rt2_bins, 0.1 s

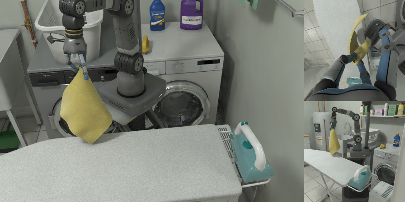R 66 -320 1233, 1 -16 -99, 24 96 -15, 0, tips 0 0 123, 75 0 121, 0 8 127, -75 0 122. Camera 891 -880 1816, -51 61 -61, 78 63 -3

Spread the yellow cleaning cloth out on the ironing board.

0 138 130 122 130 128 129 255 128 128 128 128 128 128 128 128 128 128 128 128
